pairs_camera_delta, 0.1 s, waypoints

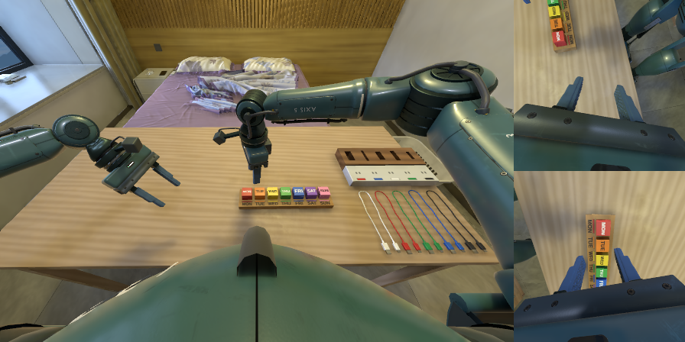R -9 5 521, -1 68 74, -26 -71 65, 50. L -235 56 449, 58 63 52, -36 77 -53, 54. Base. Head 0 48. Camera 548, 0 -67 -74

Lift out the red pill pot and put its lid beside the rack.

R: position x=-23 y=+26 z=+43 rotation rx=+0.2 ry=+8.7 rz=+9.4 | L: position x=+4 y=+26 z=+15 rotation rx=-4.4 ry=-4.2 rz=-11.7 | base forward=+0 left=+0 turn_left=+0.0 | head pan=+0.1 tilt=-0.3
